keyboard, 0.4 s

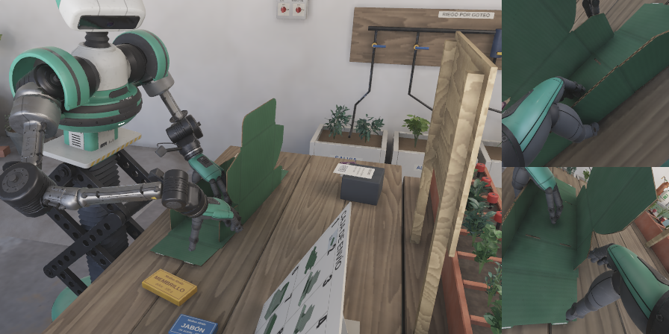R -94 573 886, -4 99 16, 72 -9 69, 96, tips 15 -12 123, 21 106 124, 4 106 126, -12 107 121, -27 102 104. L -126 608 1119, 1 100 0, -83 1 55, 69, tips 18 -19 124, 21 -104 125, 4 -102 126, -13 -105 122, -28 -102 104. Base. Camera 1406, 0 41 91, 100 0 0

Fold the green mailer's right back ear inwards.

R> a25 f6 w22 i2 e10 j4 L> x2
